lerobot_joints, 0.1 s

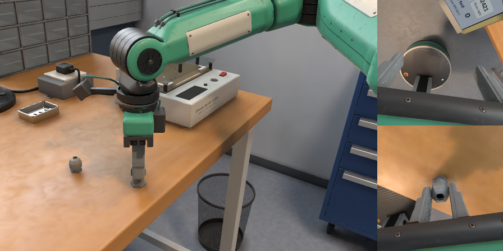R joints 41 103 -51 119 94 -77 -155, 380 -549 38, 0 -1 -100, -11 -99 1, 26. L joints 104 6 -76 76 -79 108 -106, 575 -63 280, 0 0 -100, 0 -100 0, 110. Torso joints 556. Camera 444 3 403, -24 -86 -45, -97 24 6
{"right_j1.pos": 40.7, "right_j2.pos": 103.3, "right_j3.pos": -51.2, "right_j4.pos": 119.0, "right_j5.pos": 93.8, "right_j6.pos": -76.6, "right_j7.pos": -154.7, "right_grip.pos": 24, "left_j1.pos": 104.3, "left_j2.pos": 5.8, "left_j3.pos": -75.5, "left_j4.pos": 76.3, "left_j5.pos": -79.3, "left_j6.pos": 108.5, "left_j7.pos": -105.9, "left_grip.pos": 100, "t1.pos": 555.8}

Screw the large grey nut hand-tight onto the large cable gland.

{"right_j1.pos": 40.6, "right_j2.pos": 103.3, "right_j3.pos": -51.4, "right_j4.pos": 119.0, "right_j5.pos": 93.6, "right_j6.pos": -76.4, "right_j7.pos": -154.7, "right_grip.pos": 1, "left_j1.pos": 104.3, "left_j2.pos": 5.7, "left_j3.pos": -75.5, "left_j4.pos": 76.3, "left_j5.pos": -79.4, "left_j6.pos": 108.5, "left_j7.pos": -105.9, "left_grip.pos": 100, "t1.pos": 555.8}
